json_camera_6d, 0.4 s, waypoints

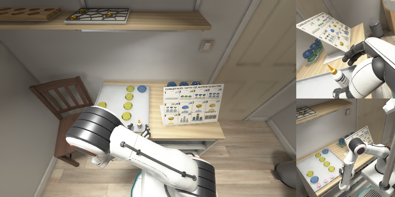R -65 196 824, 16 -43 89, 98 13 -12, 85, tips 21 13 177, 34 120 178, 9 120 178, -14 57 94, -30 55 85. Base. Head 0 50. Camera 828, 0 -64 -77
{"arm": {"position": [-0.065, 0.196, 0.824], "rotation": [0.062, -0.896, -0.439, 0.985, 0.127, -0.120], "gripper": 0.085, "thumb": [0.021, 0.013, 0.177], "index": [0.034, 0.120, 0.178], "middle": [0.009, 0.120, 0.178], "ring": [-0.014, 0.057, 0.094], "little": [-0.030, 0.055, 0.085]}, "base": [0.000, 0.000, 0.000], "head": [-0.001, 0.881]}

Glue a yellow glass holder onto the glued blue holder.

{"arm": {"position": [-0.075, 0.203, 0.782], "rotation": [0.214, -0.848, -0.485, 0.954, 0.287, -0.082], "gripper": 0.087, "thumb": [0.021, 0.012, 0.177], "index": [0.034, 0.119, 0.178], "middle": [0.009, 0.121, 0.178], "ring": [-0.014, 0.057, 0.094], "little": [-0.030, 0.055, 0.085]}, "base": [0.000, 0.000, 0.000], "head": [-0.002, 0.881]}
